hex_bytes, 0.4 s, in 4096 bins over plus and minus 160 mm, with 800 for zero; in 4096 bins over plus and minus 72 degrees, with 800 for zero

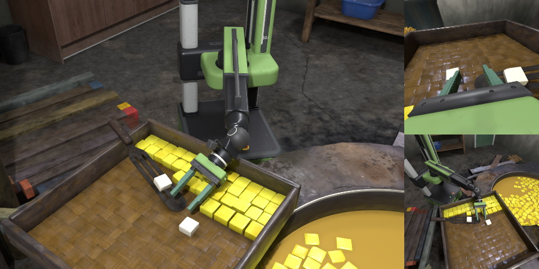R -53 874 816, -66 44 -61, -72 -15 68, 62. Camera 1000, 0 61 79, 100 -1 0

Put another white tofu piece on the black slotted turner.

86562E84C8E28178396FF
